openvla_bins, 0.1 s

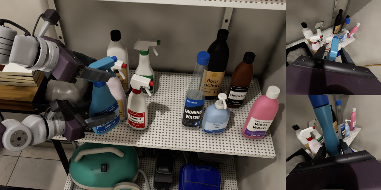R -112 44 838, 72 -19 67, 63 58 -52, 50. L -113 -65 717, 57 10 81, 63 59 -52, 56. Camera 913, 0 -66 -75

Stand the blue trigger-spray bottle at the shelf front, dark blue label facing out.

128 128 128 128 128 128 92 130 128 130 128 127 128 130
